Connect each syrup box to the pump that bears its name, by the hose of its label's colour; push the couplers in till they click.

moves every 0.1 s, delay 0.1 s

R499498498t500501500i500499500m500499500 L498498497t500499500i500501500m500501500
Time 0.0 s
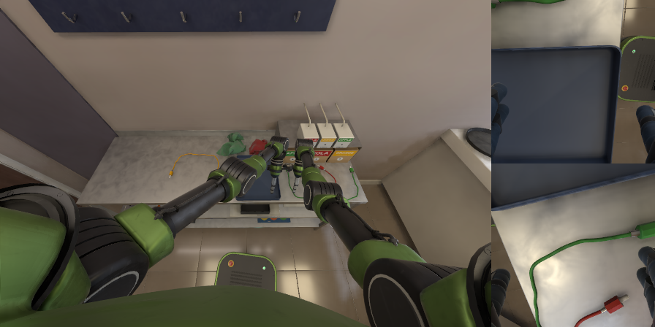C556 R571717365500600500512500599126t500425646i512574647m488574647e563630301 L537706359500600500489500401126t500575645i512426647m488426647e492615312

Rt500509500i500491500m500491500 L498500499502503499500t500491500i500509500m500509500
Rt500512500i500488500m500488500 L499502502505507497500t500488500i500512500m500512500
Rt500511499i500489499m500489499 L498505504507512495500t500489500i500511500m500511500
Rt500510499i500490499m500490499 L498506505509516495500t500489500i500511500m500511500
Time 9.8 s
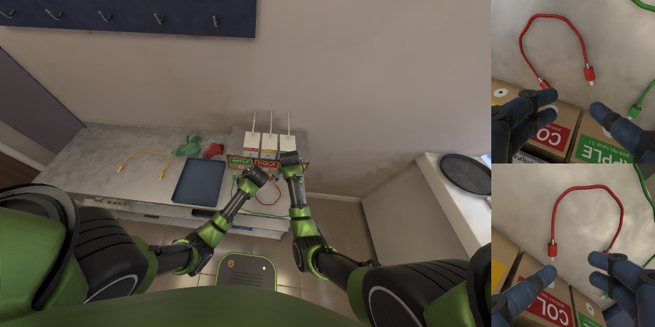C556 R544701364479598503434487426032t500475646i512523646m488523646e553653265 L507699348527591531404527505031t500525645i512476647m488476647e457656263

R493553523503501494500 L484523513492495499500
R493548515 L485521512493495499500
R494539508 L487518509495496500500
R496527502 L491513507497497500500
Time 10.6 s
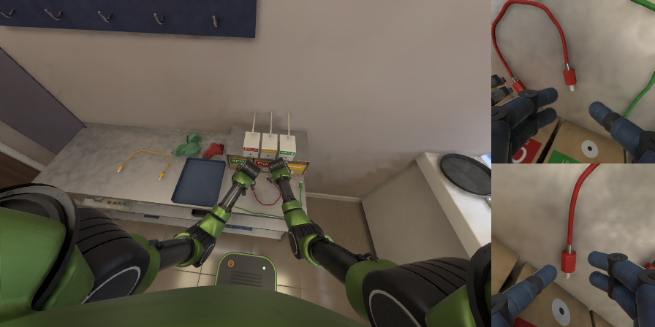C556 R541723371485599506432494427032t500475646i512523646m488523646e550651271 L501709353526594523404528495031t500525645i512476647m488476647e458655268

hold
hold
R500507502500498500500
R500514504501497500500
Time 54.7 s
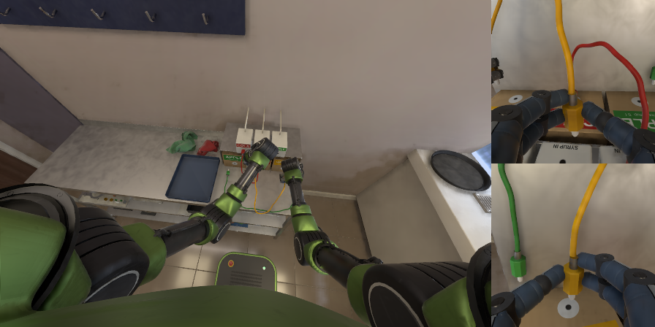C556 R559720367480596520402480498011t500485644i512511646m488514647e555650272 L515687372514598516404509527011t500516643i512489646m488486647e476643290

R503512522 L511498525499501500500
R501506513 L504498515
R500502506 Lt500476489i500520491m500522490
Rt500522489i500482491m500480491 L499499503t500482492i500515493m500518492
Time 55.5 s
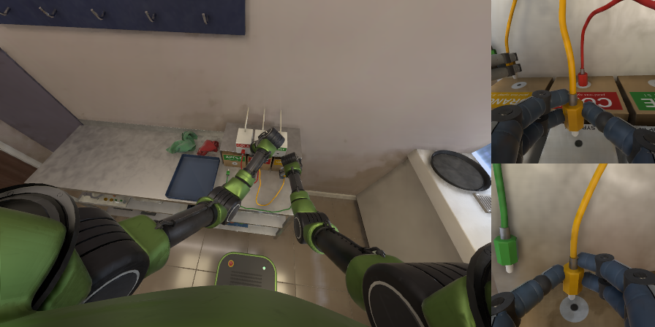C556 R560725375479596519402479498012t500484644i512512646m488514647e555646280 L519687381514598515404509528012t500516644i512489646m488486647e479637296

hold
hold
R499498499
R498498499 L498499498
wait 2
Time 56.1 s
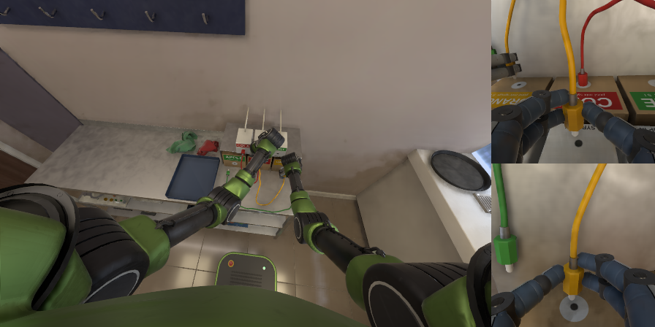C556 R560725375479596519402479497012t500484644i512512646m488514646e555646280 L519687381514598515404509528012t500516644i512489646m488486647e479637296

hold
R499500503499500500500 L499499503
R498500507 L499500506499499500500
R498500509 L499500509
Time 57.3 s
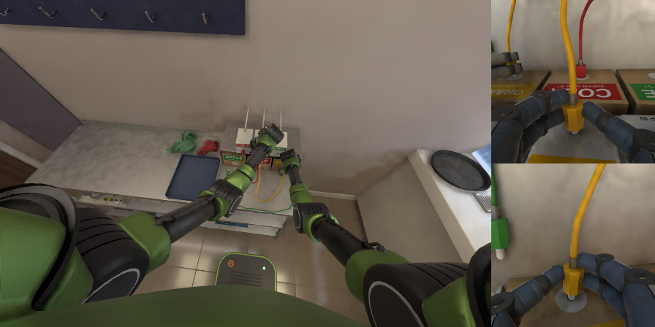C556 R559725381479596518402479498012t500484644i512512646m488514646e555642288 L519688387513598514404509526012t500516644i512488646m488486647e481633302

Rt500522490i500482492m500480492 Lt500476489i500519491m500522490
Rt500525487i500480490m500478490 Lt500474486i500522489m500524488
Rt500527486i500477489m500476489
hold
Lt500474487
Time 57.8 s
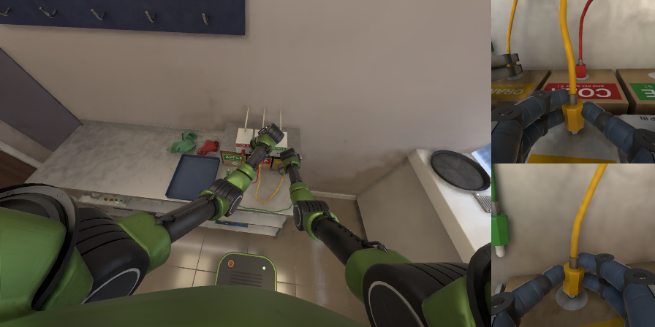C556 R560725382479596518402479498011t500485644i512512646m488514646e555641289 L519688387513598514404509526011t500516643i512489646m488486647e481633302

hold
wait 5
R499499501 L499499501
R499499505 L500499505
R500500509 L500499510
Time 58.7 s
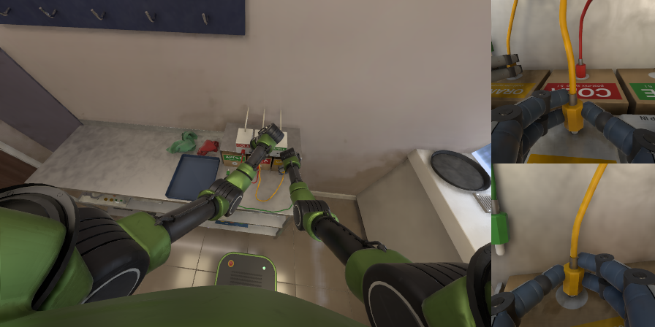C556 R560725382479596518402479498011t500485644i512512646m488514646e555641290 L519688387513598514404509526011t500516643i512489646m488486647e481632302

R500500513 L501499514
R500499515 L501499514
R500499517 L501499514
R500499517 L501500514
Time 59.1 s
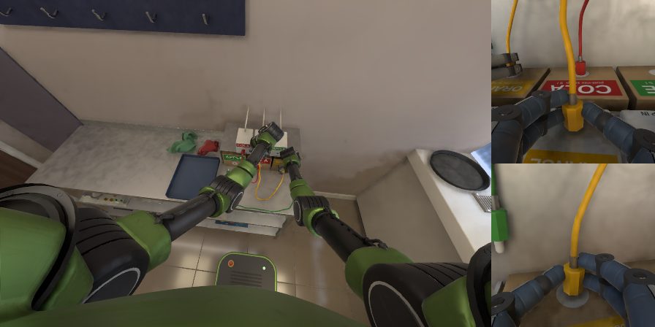C556 R560726386479596517402479498011t500485644i512512646m488514646e555637296 L520688391513598513404509526011t500516643i512488646m488486647e483629307

R500499516 L501500513
R500499514 L501500509
R499499510 L500500505
R498499502501500500500 L500500501
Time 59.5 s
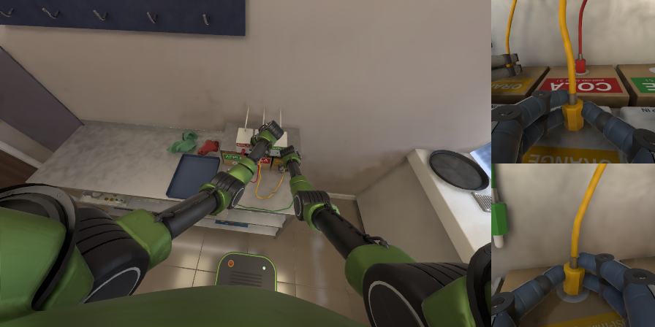C556 R560725387479596517402479498011t500485644i512512646m488514646e555636299 L520688392513598513404509526011t500516643i512488646m488486647e483628309

R498499499 L499500498
R497499497 L499500496
hold
hold
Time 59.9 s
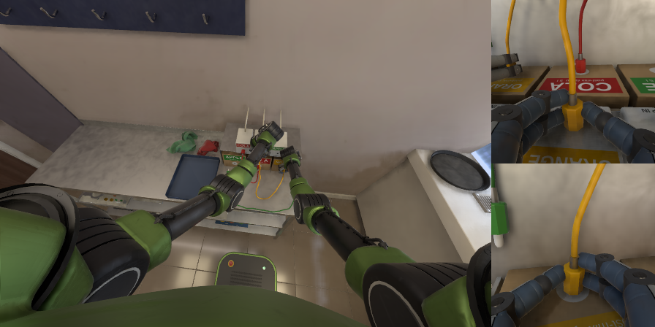C556 R560725385479596518402480498011t500485644i512512646m488514646e555639293 L520687390513598514404509526011t500516643i512489646m488486647e482630304

L499500497
hold
Lt500476489i500520491m500522490
Lt500476488i500520490m500523489
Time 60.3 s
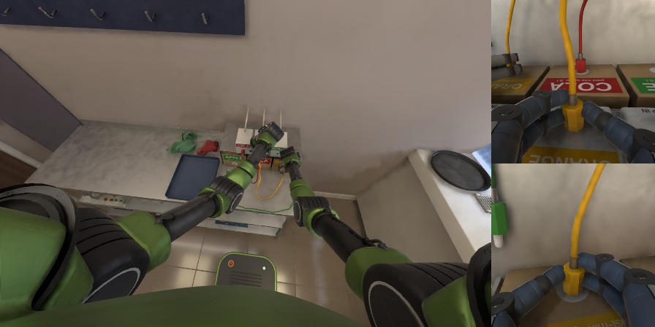C556 R560725384480596518402480498011t500485644i512512646m488514646e555639291 L520687389513598514404509526011t500516643i512489646m488486647e482631303

Lt500474487i500521490m500524489
R497500497
R497500496
hold
hold
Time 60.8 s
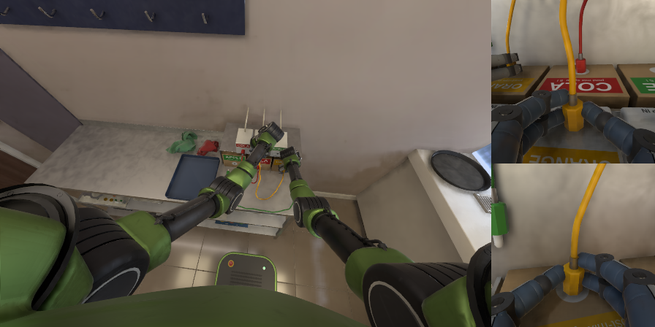C556 R560725384480596518402480498011t500485644i512512646m488514646e555639291 L520687389513598514404509526011t500516643i512489646m488486647e481631303

hold
Ri500478489 L499500498
R498499497t500519491i500486493m500484493 L498498498t500482492i500513494m500516493
R498494494t500503499i500501498m500498498 L496490494t500497499i500499499m500501498
R499488491t500492501i500511500m500508500 L492480489t500508502i500489501m500491500
R502480488t500490502i500512501m500510500 L482468483t500510502i500488501m500490500
R504471485t500490501i500511501m500510500 L470462480t500510502i500489501m500491500
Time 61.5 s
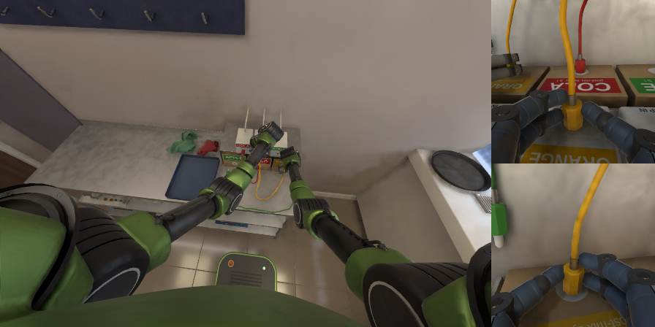C556 R560723382479596518402479498020t500481644i512517646m488518646e555642287 L518684387513598514404509526020t500519644i512483646m488482646e480633300

R507465482500500499500t500495501i500505500m500505500 L454470480t500504501i500495500m500496500
R509463481499501499500t500499500m500501500 L442484482
R515468478499502497500t500501500 L434501486500501501500
R520477475498504494500 L432514490
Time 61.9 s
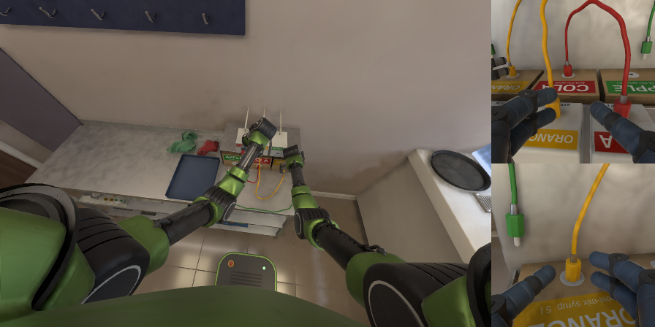C556 R563713378480596518402480498034t500474645i512524646m488525646e556646281 L505676382514598515404510526033t500526646i512476647m488476647e471641295

R526489471497505492500 L432523493
R529500469497506491500 L435530495500501501500
R527513473498505491500 L445540498
R521524480498504493500 L456550501500501502500
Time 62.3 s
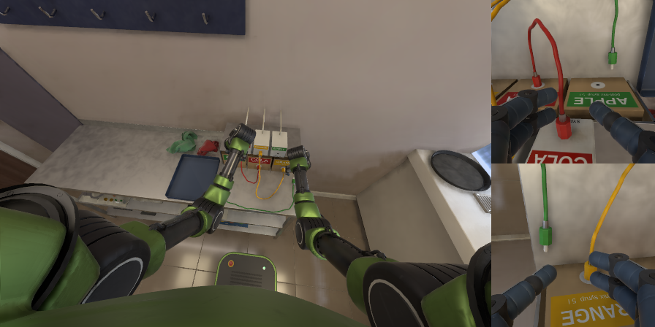C556 R571710369489598516401488504033t500475645i512524646m488524646e557650273 L484683380513598514404509528033t500525646i512476647m488476647e461647288

R514529489499503495500 L465558503500501502500
R508529496 L470563504500502502500
R503524500 L477565505
R501518500 L482565504500501501500
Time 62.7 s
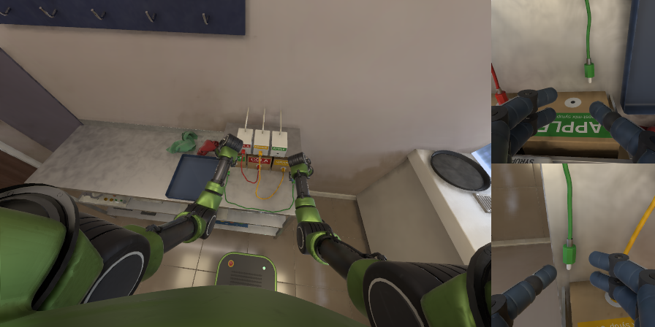C556 R576719366495599515400494507033t500475645i512524646m488524646e557650273 L472702381512598513405507529033t500525646i512476647m488476647e457649286

R500511500 L490556503
R500507499 L495544501500500501500
L499530501
R500502499 L500519500
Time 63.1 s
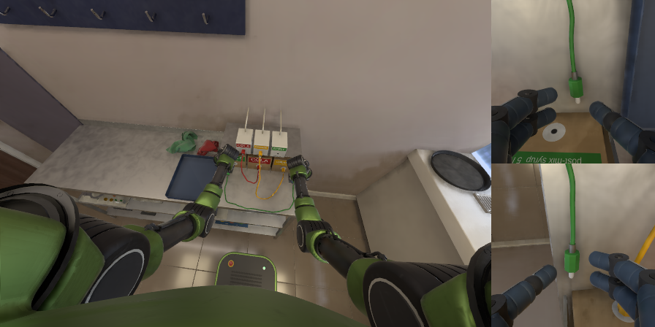C556 R576723366495599516400494507033t500475645i512524646m488524646e558649274 L469719383511599513405507530033t500525646i512476647m488476647e457648288

L501510500
hold
hold
hold
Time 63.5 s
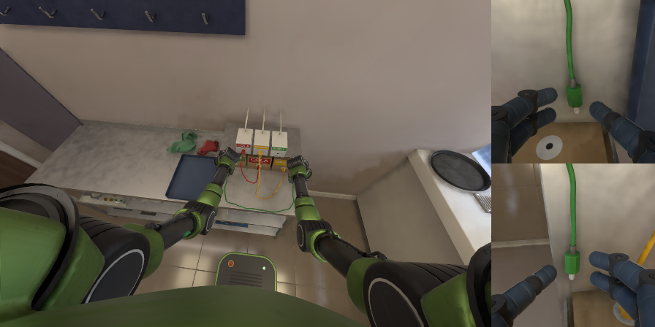C556 R576723366495599516400494507033t500475645i512524646m488524646e557649274 L469723383510599513405506530033t500525646i512476647m488476647e457648289

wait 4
L500499499
hold
hold
R501506501500497500500 L500507500
R501513504500494500500 L500514500
R501520505500493500500 L500520500
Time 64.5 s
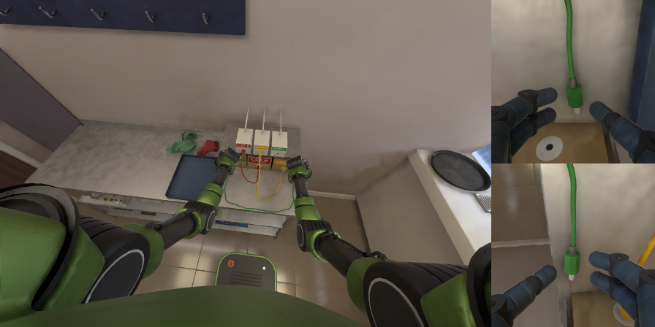C556 R576725367495599515400494505033t500475645i512524646m488524646e558649275 L469725383510599513405506530033t500525646i512476647m488476647e458647290

R501522506500494500500 L501522501
R500521504500496500500 L501521501
R499519503 L501518501
R499514501 L501512500500500500500
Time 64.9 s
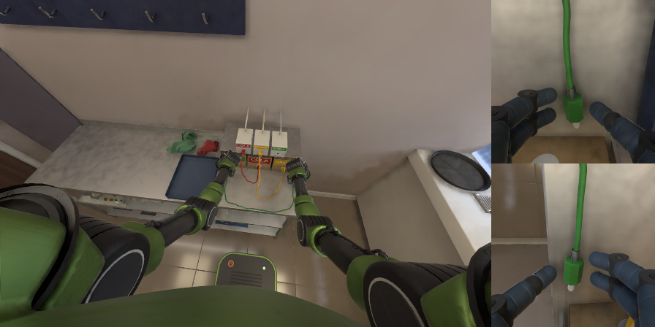C556 R576732369494599515400494500033t500475645i512524646m488524646e558647278 L470732384511599513405506530033t500525646i512476647m488476647e459645293

R499508500 L500508499
hold
hold
hold
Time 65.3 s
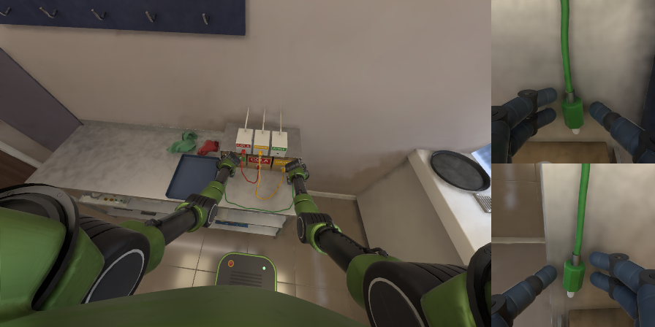C556 R576733370494599515400495499032t500475645i512524646m488524646e558646281 L470733385510599513405506530032t500525645i512476647m488476647e459644295

Rt500503500i500497500m500496500 Lt500496500i500504500m500504500
Rt500504500i500496500 Lt500495500i500505500m500505500
Rm500495500 Li500505500m500505500
Rt500504500i500496500m500495500 Lt500495500i500505500m500505500
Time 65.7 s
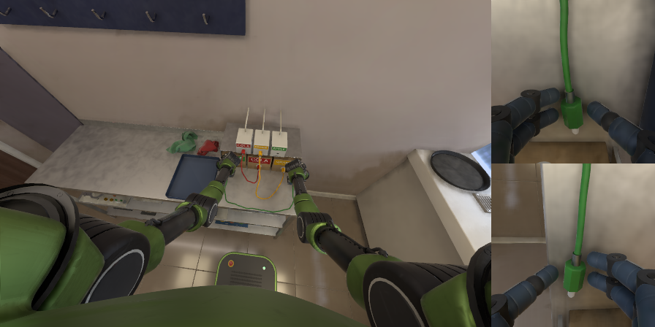C556 R577733370495599515400495499027t500477645i512521646m488521646e558646281 L470733385510599513405505530025t500522645i512480647m488480647e459644295

Ri500496500m500495500 Lt500496500i500505500m500505500
Rt500503500i500496500m500495500 Lt500496500i500505500m500505500
Rt500503501i500496500m500495500 Lt500496500i500505500m500505500
Rt500503501i500496500m500495500 Lt500501500i500505500m500505500
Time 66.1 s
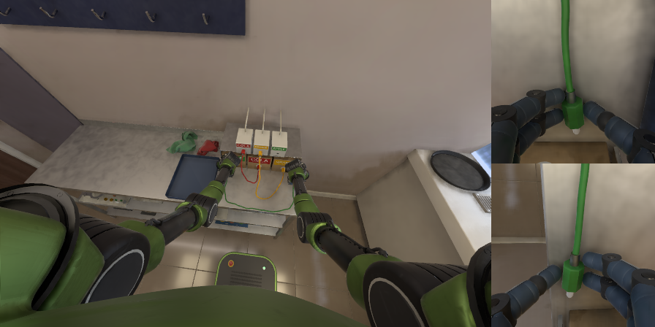C556 R576733370495599515400495499019t500480645i512517646m488515647e558646281 L470733385510599513405506530017t500518645i512484647m488485647e459644295

Rt500503500i500496500m500495500 Lt500499500i500501500m500501500
Rt500499500i500496500m500501500 Lt500489495i500509496m500509496
Rt500506498i500496499m500495498 L499502499t500477489i500516492m500516492
Rt500518493i500489495m500487494 Lt500471485i500522490m500522489
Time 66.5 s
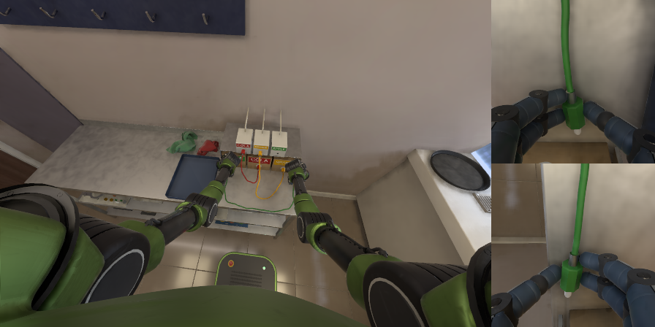C556 R576733370495599515400495499017t500480645i512515647m488513647e558646281 L470734385510599513405506530013t500517644i512487646m488486646e459644295

Rt500528487i500481491m500479490 Lt500473486i500521490m500522489
Rt500528485i500480490m500477488
Ri500480491m500477489
Rt500526486
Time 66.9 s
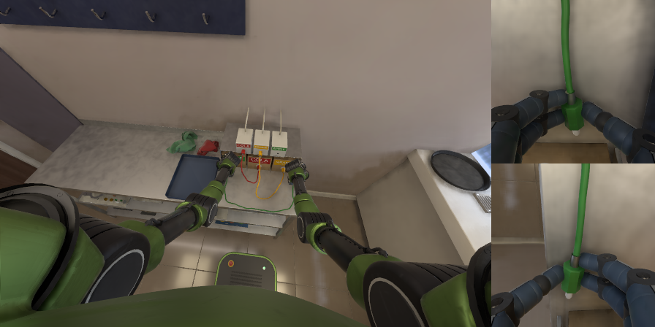C556 R576734370494599515400494499012t500484644i512513645m488513646e558646280 L470734385511599513405506530012t500516643i512487645m488486646e459644295

Ri500480491
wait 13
R499491498 L500497498
R499479498 L500493498
R496462499t500524488i500482492m500479490 L500488498t500476488i500519492m500520491
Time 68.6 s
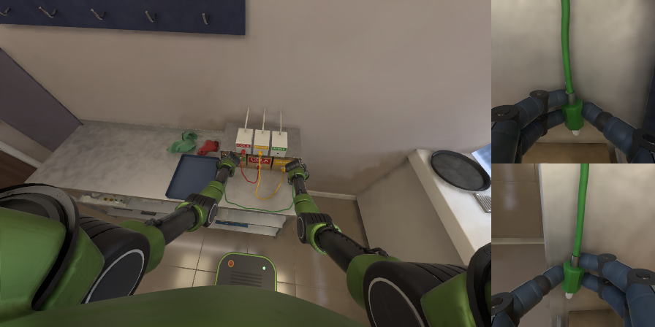C556 R576732369494599515400494499012t500484644i512513645m488513646e558647279 L470733384510599512405506530012t500516644i512487645m488486646e459645294

R492449499499499499500t500518492i500486494m500483493 L500483498t500482492i500514494m500516493
R480444501499497499500t500519491i500485494m500482492 L503479498
R468445503499496498500t500522490i500483493m500480491 L507478498500501499500
R459447506499495497500t500525487i500481491m500478489 L513482498500502498500
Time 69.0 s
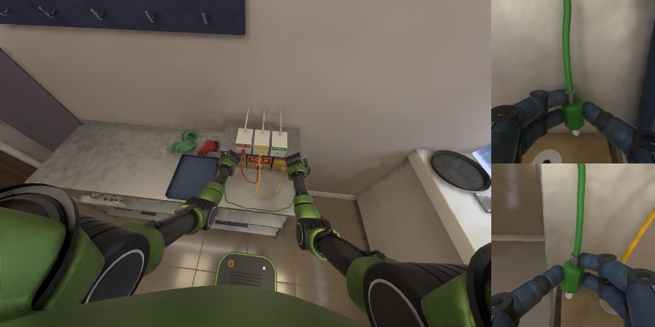C556 R571716370495599514400495497012t500484644i512513646m488513646e556649275 L471727384511599513405506530012t500516644i512487645m488486646e459646292

R455449507499495497500t500526487i500480491m500477489 L518487498501503497500
R452449503499495497500 L519491497
R452451498500496498500 L517494497501502497500
R452452498500497498500 L513496500
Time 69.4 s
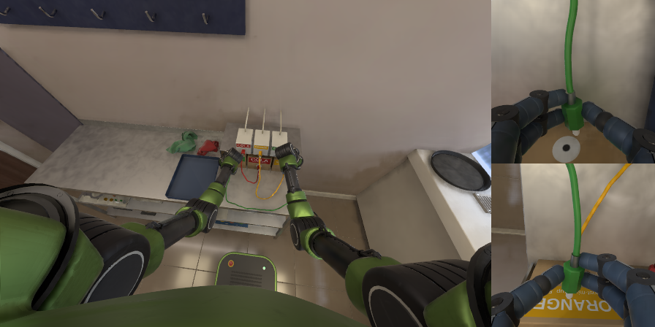C556 R557700371498599514400499492012t500484644i512513646m488513646e551648276 L476724383514598513406509532012t500516644i512487645m488486646e460647290

R456456502500498499500 L508499502
R467466511500498499500 L505500504
R479479518 L503501505
R490489518t500524488i500482492m500478490 L502501504
